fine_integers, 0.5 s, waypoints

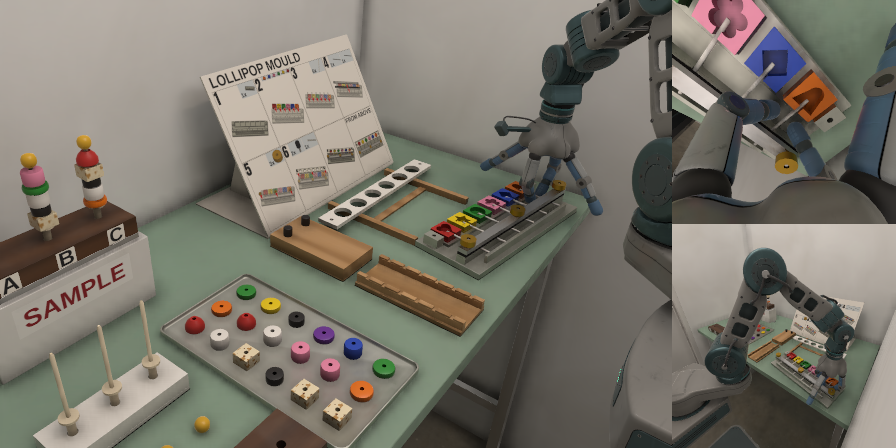R 458 -336 883, 0 0 -100, -13 -99 0, 19, tips 0 -19 157, 123 0 139, 0 18 157, -123 0 139. Base. Camera 143 758 1434, 51 -68 -52, -79 -62 4
45783,-33567,88300,-31322,1983,12,1855,0,-1917,15694,12300,0,13911,0,1838,15706,-12270,0,13895,0,0,0

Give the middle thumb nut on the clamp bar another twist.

45685,-33556,90049,-31322,1983,11,1915,0,-1925,15692,12368,0,13833,0,1870,15664,-12370,0,13795,0,-2,-1
